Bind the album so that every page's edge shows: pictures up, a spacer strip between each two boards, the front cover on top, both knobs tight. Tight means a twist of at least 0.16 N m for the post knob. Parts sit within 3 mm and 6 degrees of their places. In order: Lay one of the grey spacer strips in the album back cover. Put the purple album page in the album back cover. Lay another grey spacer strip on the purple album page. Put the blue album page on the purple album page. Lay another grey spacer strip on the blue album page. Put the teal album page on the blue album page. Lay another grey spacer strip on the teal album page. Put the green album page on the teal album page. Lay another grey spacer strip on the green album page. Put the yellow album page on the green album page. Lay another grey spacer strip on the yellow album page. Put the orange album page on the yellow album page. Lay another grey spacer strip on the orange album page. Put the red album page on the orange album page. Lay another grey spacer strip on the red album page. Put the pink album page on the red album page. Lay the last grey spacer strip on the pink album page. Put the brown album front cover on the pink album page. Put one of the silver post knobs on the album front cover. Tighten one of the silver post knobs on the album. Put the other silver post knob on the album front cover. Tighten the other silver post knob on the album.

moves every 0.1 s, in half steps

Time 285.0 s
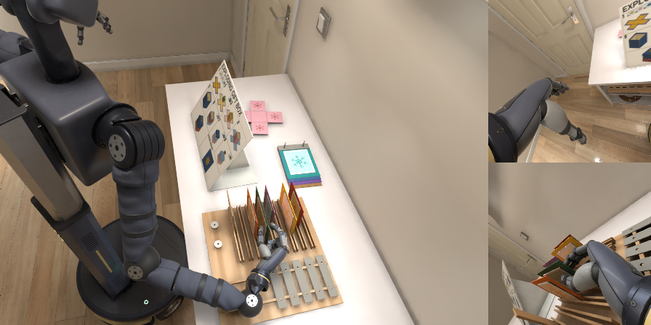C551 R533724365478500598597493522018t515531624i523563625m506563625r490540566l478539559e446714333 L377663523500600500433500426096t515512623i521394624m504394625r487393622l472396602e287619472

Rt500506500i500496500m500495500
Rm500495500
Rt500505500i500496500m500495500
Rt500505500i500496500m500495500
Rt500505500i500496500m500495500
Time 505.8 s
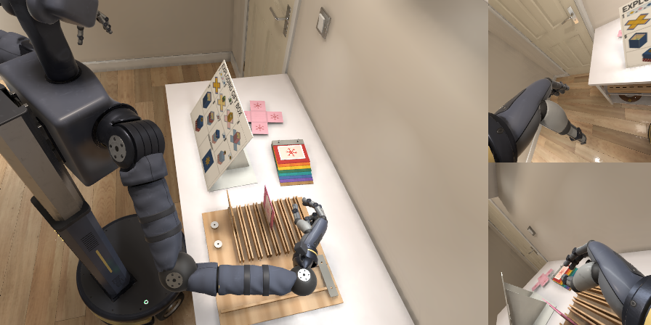C551 R554701371467517593592482536016t515532624i523562625m506562625r490540566l478539559e469701322 L377663523500600500433500426096t515512623i521394624m504394625r487393622l472396602e287619472

R439550462517516522500
R446554472516514520500e423522508
R457560490511512516500
R470564503507508508500
R481556514
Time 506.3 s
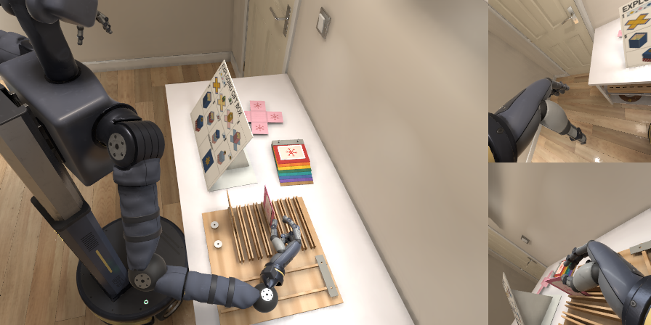C551 R542716366478501598597493522016t515532624i523562625m506562625r490540566l478539559e451708325 L377663523500600500433500426096t515512623i521394624m504394625r487393622l472396602e287619472

R491548517502500501500
R494534514
R496520507
R499508502
hold
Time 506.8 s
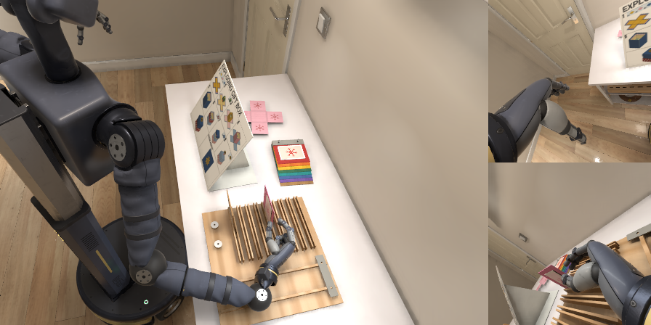C551 R540724369478500598597493522016t515532624i523562625m506562625r490540566l478539559e451711329 L377663523500600500433500426096t515512623i521394624m504394625r487393622l472396602e287619472

hold
R500500500
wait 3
R500500506
R500500513
R496500522
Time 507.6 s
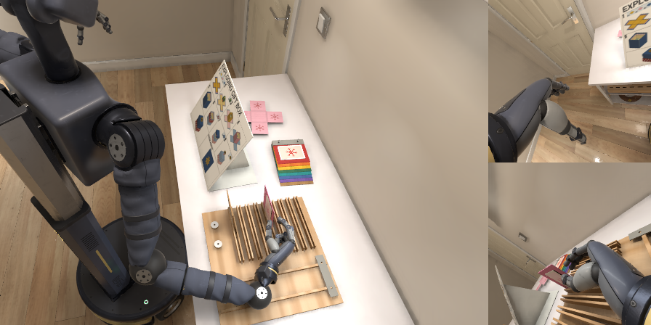C551 R540724370478500598597493522016t515532624i523562625m506562625r490540566l478539559e451711329 L377663523500600500433500426096t515512623i521394624m504394625r487393622l472396602e287619472

R495500526
R494500523
R496500516
R498500507
hold
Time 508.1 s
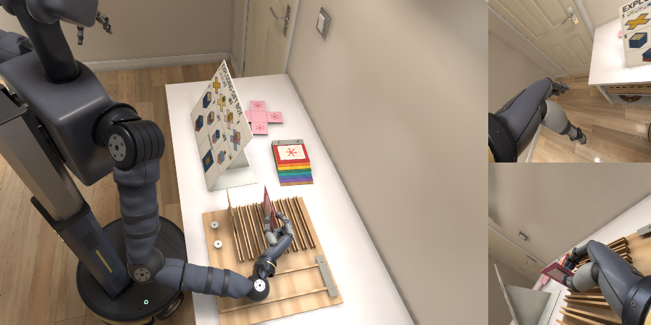C551 R539724375478500598597493522016t515532624i523562625m506562625r490540566l478539559e449713331 L377663523500600500433500426096t515512623i521394624m504394625r487393622l472396602e287619472

hold
Rt500504500i500497500m500496500
Ri500496500
Rt500504500m500495500
Rt500504500i500496500m500495500
Rt500504500i500496500m500495500
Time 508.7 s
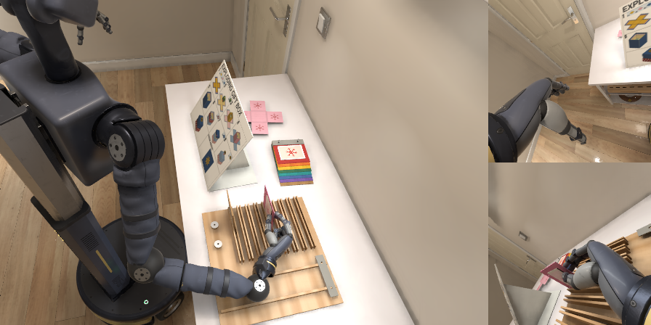C551 R539724375478500598597493522005t515537624i523557625m506556625r490540566l478539559e449713331 L377663523500600500433500426096t515512623i521394624m504394625r487393622l472396602e287619472

Rt500504500i500496500m500495500
Rt500504500i500496500m500495500
Rt500504500i500496500
Rt500504499i500499500m500498499r500500499
Rt501512495i499496498m499495496r500500497l501500498
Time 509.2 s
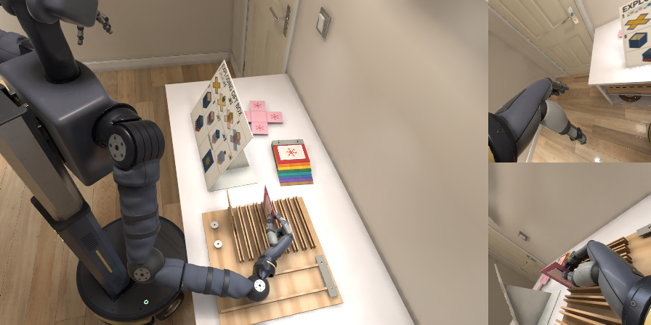C551 R539724375478500598597493522000t515539625i524553626m506553626r490540566l478539559e449713331 L377663523500600500433500426096t515512623i521394624m504394625r487393622l472396602e287619472

Rt502520491i498492496m499491494
Rt502521491i498491496m499489494r500500497l501501497
Ri498490496r500500497
Rl500500498
Rt502520491r500500497l500500498
Rl500500498
Ri497491496r500501497l500501498
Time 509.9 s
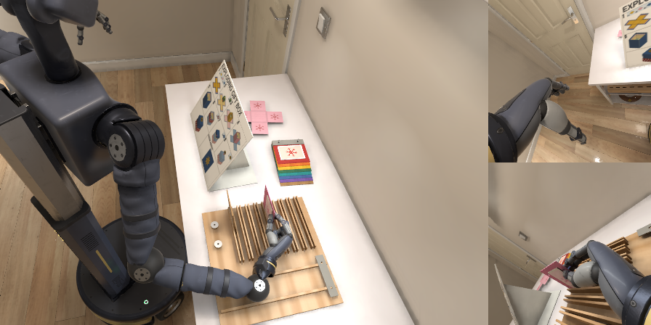C551 R539724375478500598597493522000t515541624i524552625m506552625r490540560l479540554e449713331 L377663523500600500433500426096t515512623i521394624m504394625r487393622l472396602e287619472

hold
Rr500501497l500501498
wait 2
R498496501r500501499l500501499
R499490502
R498482501
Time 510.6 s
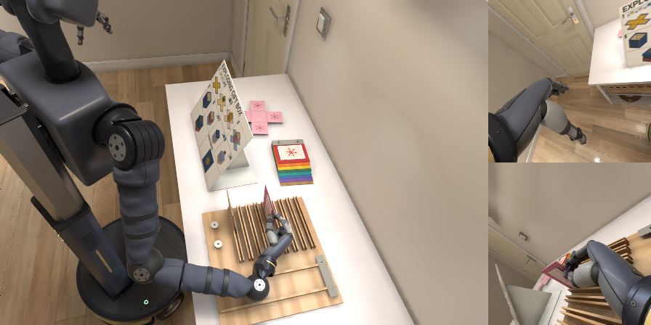C551 R539723375478500598597493522000t515541624i523553625m506552625r490542556l478542551e448713330 L377663523500600500433500426096t515512623i521394624m504394625r487393622l472396602e287619472

R500476500
R500472500e495490485
R502472499
R504472501
R506472500
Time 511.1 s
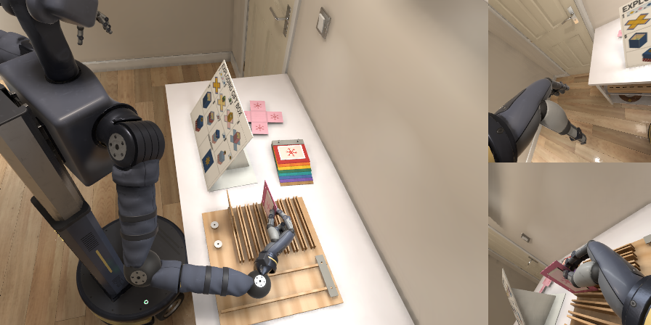C551 R539716375478500598597493522000t515541624i523553625m506552625r490542556l478542551e448711328 L377663523500600500433500426096t515512623i521394624m504394625r487393622l472396602e287619472

R504478501
R502486501
R502494501
hold
hold
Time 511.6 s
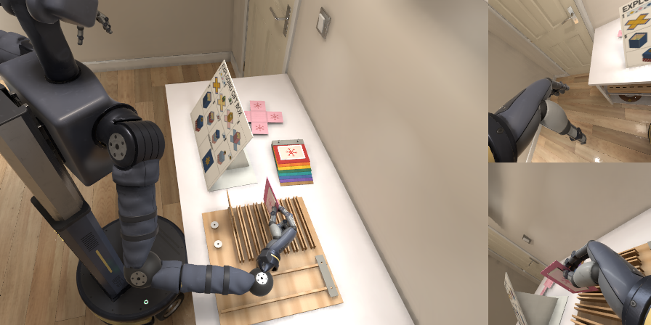C551 R540712375478500598597493522000t515541624i523553625m506552625r490542556l478542551e448710327 L377663523500600500433500426096t515512623i521394624m504394625r487393622l472396602e287619472

R500500500
hold
R504498505499502502500
R510498512497502505500
R519498522497502509500
R530498531496502514500
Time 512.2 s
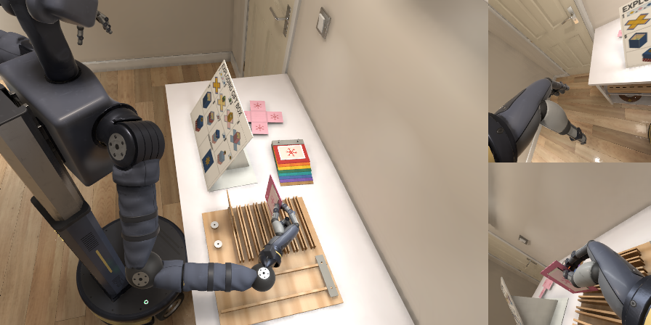C551 R543712379479500598598499521000t515541624i523553625m506552625r490542556l478542551e449709326 L377663523500600500433500426096t515512623i521394624m504394625r487393622l472396602e287619472

R540498542493504519500
R548500550490506524500
R554498555489508526500e551472476
R558496556489508526500
R560496553490508528500
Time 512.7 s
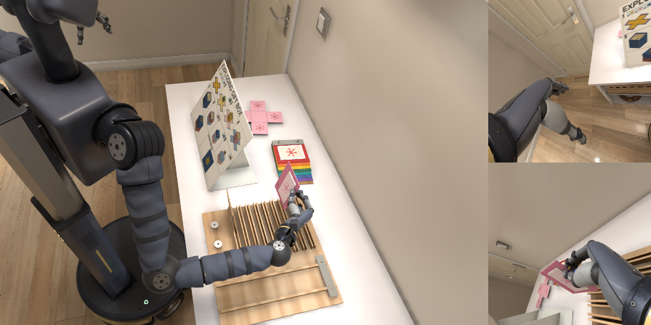C551 R557712392484505599596522515000t515541624i523553625m506552625r490542556l478542551e462704322 L377663523500600500433500426096t515512623i521394624m504394625r487393622l472396602e287619472

R559496551491508528500
R561500551491508528500
R562502553490508528500
R562502555489506526500e592438500
R560502555489506526500
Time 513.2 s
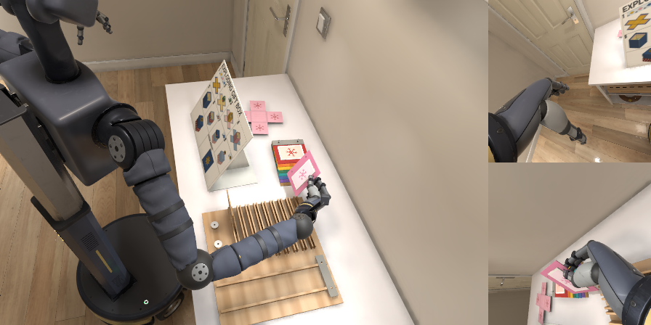C551 R573712407488509599588546507000t515541624i523553625m506552625r490542556l478542551e484692320 L377663523500600500433500426096t515512623i521394624m504394625r487393622l472396602e287619472

R557502552490508528500
R550500550490508528500
R538500545491508526500
R525502541490508524500
R510506535490506522500
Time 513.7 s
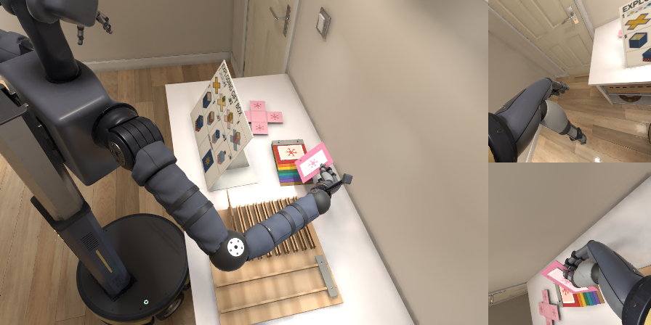C551 R584713419491515599575566497000t515541624i523553625m506552625r490542556l478542551e503678327 L377663523500600500433500426096t515512623i521394624m504394625r487393622l472396602e287619472

R501506531492506521500
R495508531492506523500
R491508532492506521500
R490508530492506521500
R488508529492504521500
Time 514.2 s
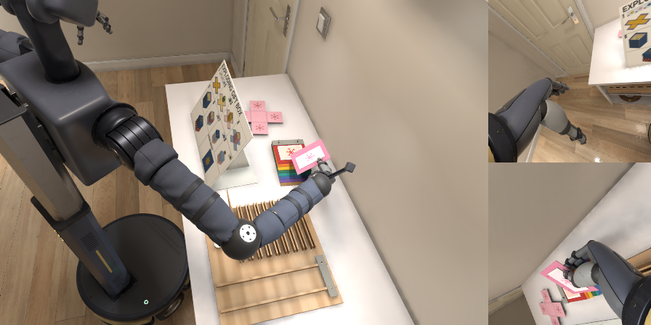C551 R582716427493520598560579488000t515541624i523553625m506552625r490542556l478542551e509673331 L377663523500600500433500426096t515512623i521394624m504394625r487393622l472396602e287619472

R486508529492504521500
R486510531492504523500
R486510531494506523500
R486510531494506521500
R486510531492504521500t501519492m499489494r500501499
